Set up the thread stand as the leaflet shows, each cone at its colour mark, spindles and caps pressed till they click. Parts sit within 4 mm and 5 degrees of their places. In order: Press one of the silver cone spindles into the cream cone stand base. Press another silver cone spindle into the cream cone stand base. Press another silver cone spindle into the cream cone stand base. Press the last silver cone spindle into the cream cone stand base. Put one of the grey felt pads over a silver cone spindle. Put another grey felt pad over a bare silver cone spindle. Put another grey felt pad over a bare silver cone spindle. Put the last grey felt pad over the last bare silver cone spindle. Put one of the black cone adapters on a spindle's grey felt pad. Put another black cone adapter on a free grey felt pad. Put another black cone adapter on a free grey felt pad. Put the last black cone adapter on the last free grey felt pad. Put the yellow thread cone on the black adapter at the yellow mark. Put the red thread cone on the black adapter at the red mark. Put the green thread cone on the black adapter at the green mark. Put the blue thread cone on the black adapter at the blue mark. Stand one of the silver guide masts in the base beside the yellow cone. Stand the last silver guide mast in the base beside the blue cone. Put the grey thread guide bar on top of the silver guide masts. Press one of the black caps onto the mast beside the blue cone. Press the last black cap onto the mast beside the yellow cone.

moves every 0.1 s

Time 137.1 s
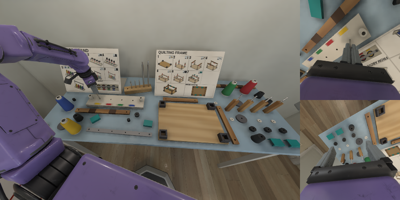C550 R643572298500600500405500532094e623541220 L412613362500600500438500579006e417514291

hold
hold
hold
hold
L500501500500500500514
L500501500500500500513
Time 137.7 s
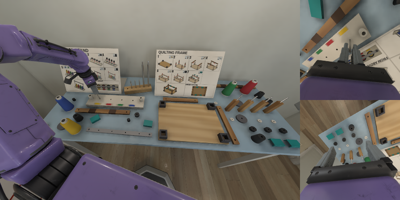C550 R643571298500600500405500532094e623540220 L412613361500600500438500579020e417514290

hold
hold
hold
L500494500
L500486500
L500473500
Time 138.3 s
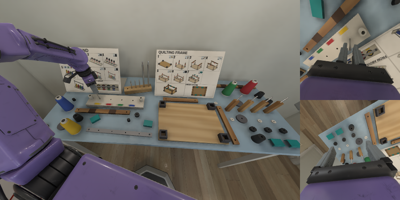C550 R643571298500600500405500532094e623540220 L412611361500600500438500579019e418513289

L501462500
L510461504
L522470510
L536485516
L546496521
